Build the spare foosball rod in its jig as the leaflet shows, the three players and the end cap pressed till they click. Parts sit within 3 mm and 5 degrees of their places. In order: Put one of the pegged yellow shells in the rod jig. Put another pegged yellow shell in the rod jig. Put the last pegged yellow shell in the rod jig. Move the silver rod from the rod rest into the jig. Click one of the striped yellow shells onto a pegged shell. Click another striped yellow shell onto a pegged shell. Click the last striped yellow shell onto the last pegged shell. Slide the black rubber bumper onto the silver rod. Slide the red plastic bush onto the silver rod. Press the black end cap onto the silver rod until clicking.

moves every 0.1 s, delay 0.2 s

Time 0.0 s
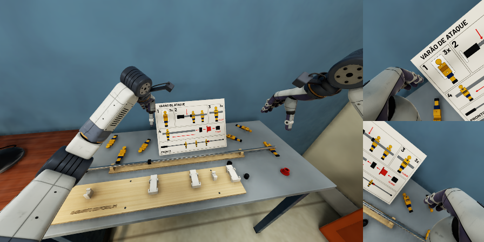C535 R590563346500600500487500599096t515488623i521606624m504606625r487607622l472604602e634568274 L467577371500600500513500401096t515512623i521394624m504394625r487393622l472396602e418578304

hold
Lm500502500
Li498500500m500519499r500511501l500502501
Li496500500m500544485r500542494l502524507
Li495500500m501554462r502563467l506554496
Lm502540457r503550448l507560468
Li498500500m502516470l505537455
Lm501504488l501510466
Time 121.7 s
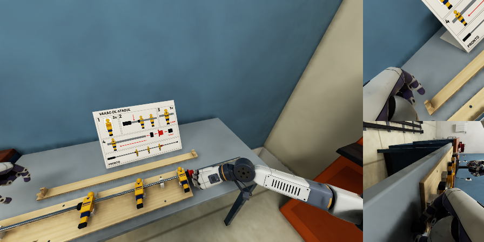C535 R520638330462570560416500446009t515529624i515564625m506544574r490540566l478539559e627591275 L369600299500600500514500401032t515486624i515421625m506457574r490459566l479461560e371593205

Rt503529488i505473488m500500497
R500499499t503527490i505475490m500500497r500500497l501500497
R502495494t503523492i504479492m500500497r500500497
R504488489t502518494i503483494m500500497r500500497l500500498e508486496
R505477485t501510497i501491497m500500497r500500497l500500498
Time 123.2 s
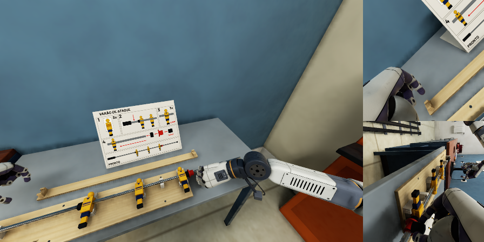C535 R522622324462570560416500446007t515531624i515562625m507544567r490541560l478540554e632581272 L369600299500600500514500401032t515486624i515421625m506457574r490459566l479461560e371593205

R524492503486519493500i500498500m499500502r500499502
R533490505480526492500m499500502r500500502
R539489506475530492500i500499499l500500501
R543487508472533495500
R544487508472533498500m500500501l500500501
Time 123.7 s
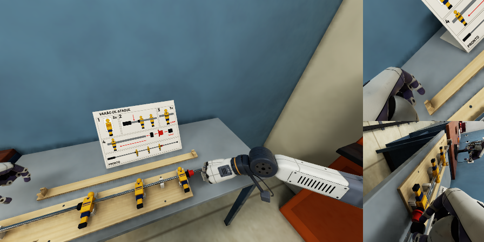C535 R529620324477580556408500462008t515530625i515562626m506543571r490540563l479539557e634575270 L369600299500600500514500401032t515486624i515421625m506457574r490459566l479461560e371593205

R545488509472533501500i500499500r500500501
R546489509472533504500
R547490509472533507500
R548491509474533510500
R550492510475534513500
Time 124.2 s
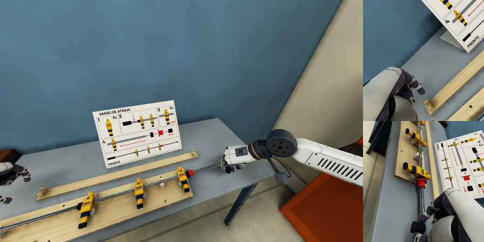C535 R554615327502599513403499523008t515530625i515563625m506543572r490540565l479539558e638564263 L369600299500600500514500401032t515486624i515421625m506457574r490459566l479461560e371593205

R549497515477533515500
R547503521479533518500
R542513530481532520500
R537524538484531521500m500500501
R528534543488527519500
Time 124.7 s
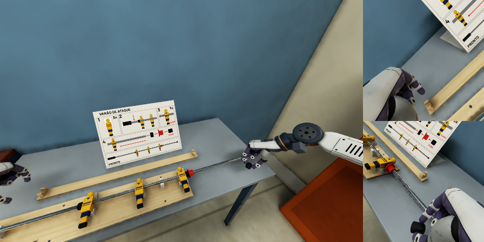C535 R577612332474594477431499572008t515530625i515563625m506543572r490540565l479539558e640554254 L369600299500600500514500401032t515486624i515421625m506457574r490459566l479461560e371594205

R518539546493521515500
R509537541496515511500
R503529532498509506500
R500518520499505503500
R499508509
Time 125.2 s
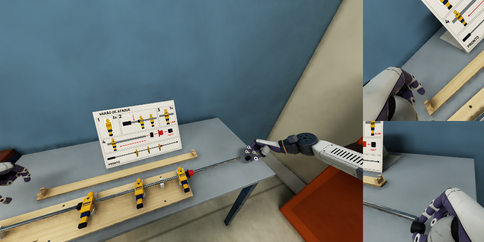C535 R588626352438575478467500594008t515530625i515563625m506543573r490540565l479539558e638567263 L369600299500600500514500401032t515486624i515421625m506457574r490459566l479461560e371593205

hold
R500500500
hold
hold
hold
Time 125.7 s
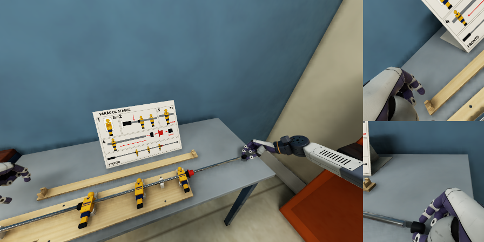C535 R588631357435574480471500596008t515530625i515563625m506543573r490540565l479539558e636573267 L369600299500600500514500401032t515486624i515421625m506457574r490459566l479461560e371593205

R495499499500499502500
R491499498499499503500
R490500497499499503500
R492500498
R494500498
R495500498
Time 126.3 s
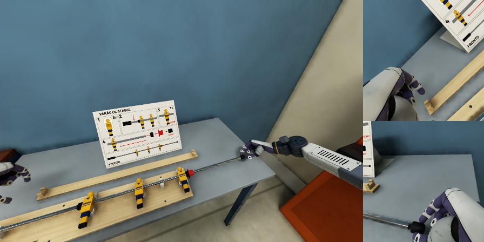C535 R585631357433571479470500595008t515530625i515563625m506543573r490540565l479539558e636573267 L369600299500600500514500401032t515486624i515421625m506457574r490459566l479461560e371593205

R496500498
R496500499
hold
hold
hold
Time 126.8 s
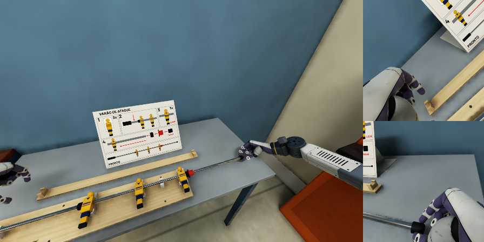C535 R583631356433571479470500595008t515530625i515563625m506543573r490540565l479539558e636573267 L369600299500600500514500401032t515486624i515421625m506457574r490459566l479461560e371593205

R499499500
R497499499
R496499498
R495500498t500501500
Ri500499500
Rt500499500i500501500
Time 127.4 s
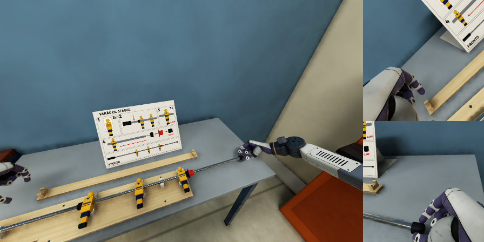C535 R582630356433571479470500595008t515530625i515563625m506543573r490540565l479539558e636573266 L369600299500600500514500401032t515486624i515421625m506457574r490459566l479461560e371593205

Rt500497500i500504500
Rt500494500i500506500
Rt500494500i499506500
Rt500497500r500500501l500500501
Ri500502500m500500501
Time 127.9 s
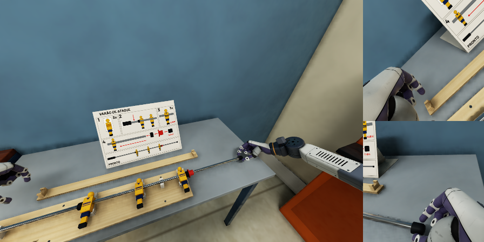C535 R581630355433571479470500595013t515527625i515566625m506543573r490540565l479539558e636573266 L369600299500600500514500401032t515486624i515421625m506457574r490459566l479461560e371593205

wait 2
R501500501
R508502503e499499503
R515503505t500507500i499495500e499500505
R515503505
R509502504t500506500i500494500
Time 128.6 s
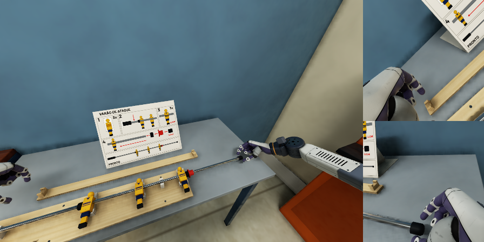C535 R582631356433571479470500595018t515524625i515570626m506543574r490540566l479539559e636573267 L369600299500600500514500401032t515486624i515421625m506457574r490459566l479461560e371593205

Rt500506500i501494500
R498500500500500499500t500505500i501494500
R494499498t500505500i500494500
R491499497t500502499i500498499
R491500497t501511497i502489497m500500499r500500499l500500499
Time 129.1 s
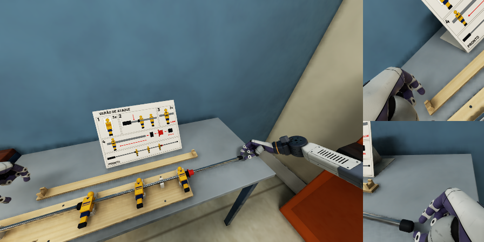C535 R586631357433571479470500595004t515534625i516561626m506543574r490540566l479539559e635573268 L369599299500600500514500401032t515486624i515421625m506457574r490459566l479461560e370593205

R492500498t502520493i503481493m500500497r500500497l500500497
R492501498t503520492i503481492
R491501497t503513495i502488495m500500497r500500497l501500497
R490500496t505512496i502489496m500500497r500500497l501501498
R492500496t506511496i502489495m500500497l500501498
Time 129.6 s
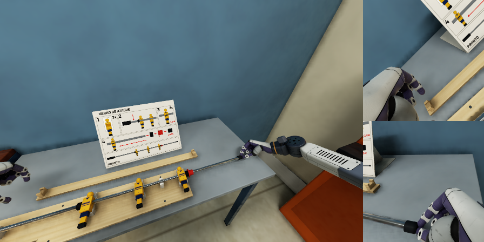C535 R583631357434572480470500596000t512542623i517553624m506543572r490540563l478539557e635572267 L369599299500600500514500401032t515486624i515421625m506457574r490459566l479461560e370593205

R497500497i502488495m500500497r500501497l500501498
R501500499t506508497i502491496
R503500500t505502499i501497498m500499500r500500501l500500501
R504500500t504490502i499509501m500500502r500499504
R500501499t503482502i498516502r500500504l501497504
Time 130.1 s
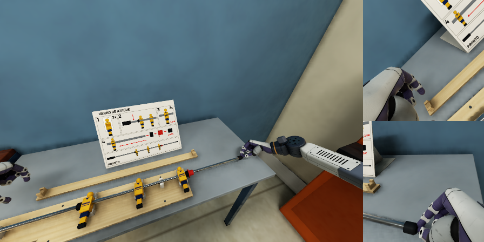C535 R584631356434572480470500596000t512544622i517552624m506544568r490541559l479541554e636572267 L369599299500600499514500401032t515486624i515421625m506457574r490459566l479461560e370593205

R495501498t502483502i498516502m500500502r500501504l501498503
R490500497m500500502r500500502l500499503
R490499497m500500502r500500502
R493500498m500500502
Rm500500502r500499501l500501501
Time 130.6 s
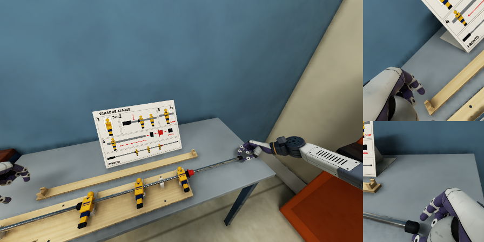C535 R583631356433572479470500595014t515527624i515568625m506543570r490541564l479538558e636572267 L369599299500600500514500401032t515486624i515421625m506457574r490459566l479461560e370593205

Rm500500502
Rt500506500i500494500m500500502
hold
Rt500502500i500497500
Rt500507498i501494498m500500499r500500499l500500499
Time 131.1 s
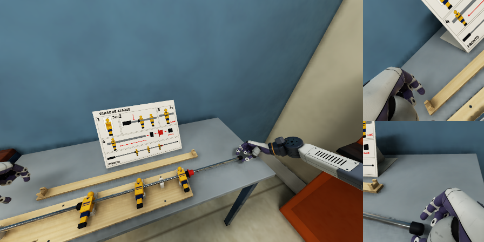C535 R581631356434572479470500595017t515524624i515570626m506543573r490540566l478539559e636572267 L369599299500600500514500401032t515486624i515421625m506457574r490459566l479461560e370593205

Rt501514495i502486495m500500497r500500497l501500497
Rt502518494i503484494
Rt502520493i503482493m500500497r500500497l501501497
R503499501t502522492i503480492m500500497r500500497
R505499502t502522491i503479491m500500497r500500497l500500498
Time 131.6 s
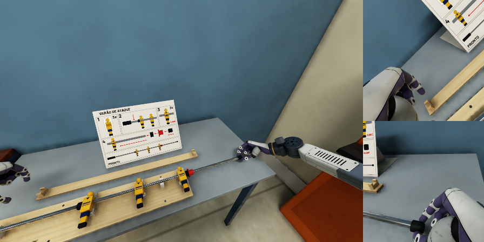C535 R581631355434572479470500595006t515531623i516562624m507543572r490540564l479539557e636572267 L369599299500600500514500401032t515486624i515421625m506457574r490459566l479461560e371593205

Rt502523491i503478491m500500497r500500497l500500498
Rt502521493i503480493m500500497r500501497l500500498
Rt502520493i503481493m500500497r500501497l500501498
Rt502517494i503484494m500500497l500501498
Rt501513496i502488496m500500497r500501498
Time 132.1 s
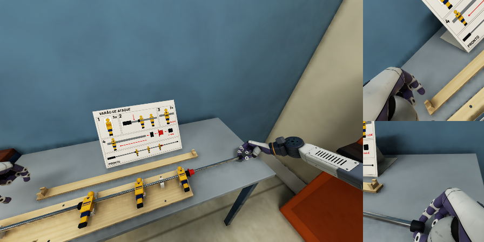C535 R582631356433572479470500595005t515532623i515561624m507543568r490540560l479540554e636572267 L369599299500600500514500401032t515486624i515421625m506457574r490459566l479461560e371593205

Rt500507498i501493498m500501498l500501499
R499500500t500506499i501495499r500501499l500501499
R498500499t500503499i500497499
Rt500501500i500499500m500499501r500499501l500499501
R498501499t501499500i500502500r500499501l500499501
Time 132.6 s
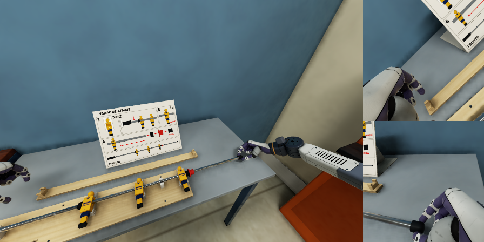C535 R582631356433572479470500595007t515531624i516562625m507544563r490541556l478542551e636572267 L369599299500600500514500401032t515486624i515421625m506457574r490459566l479461560e371593205

Rt500496500i500504500
R505494502t501489500i500511500m500500502r500500502l500500502
R517482507t500487500i500512500m500500506r500498503l501498503
R523464509t500491500i500508500m500500506r500500505l501498503
R518449507m499500506r500500504l500499502
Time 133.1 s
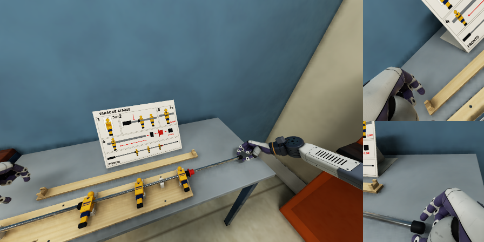C535 R582630356434572479470500595019t515523624i515570625m507543565r490540558l478541553e636572267 L369599299500600500514500401032t515486624i515421625m506457574r490459566l479461560e371593205

R510445503m499500504r500500502l500500502
R503452500m500500503r500500502
R500470499r500500502l501500502
R500486499
Rr500500502l500500502
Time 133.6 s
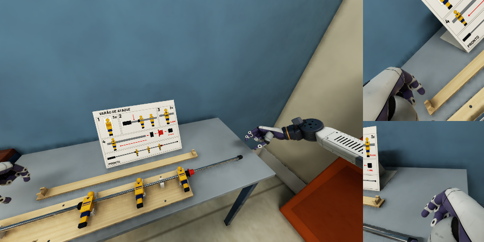C535 R589607358434572479470500595028t515517624i515576625m506543573r491540563l478539557e638566265 L369599299500600500514500401032t515486624i515421625m506457574r490459566l479461560e371593205

Rl500500502
Rm500500501
hold
hold
hold
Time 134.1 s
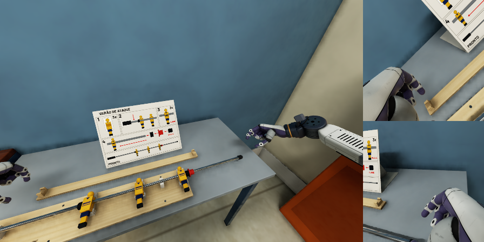C535 R589605358434572479470500595028t515517624i515576625m507543574r491540566l479539559e638565265 L369599299500600500514500401032t515486624i515421625m506457574r490459566l479461560e371593205

hold
hold
hold
hold
hold
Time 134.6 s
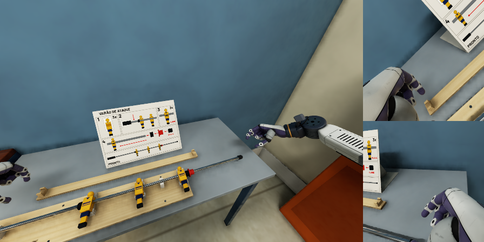C535 R589605358434572479470500595028t515517624i515576625m507543574r491540566l479539559e638565265 L369599299500600500514500401032t515486624i515421625m506457574r490459566l479461560e371593205

done
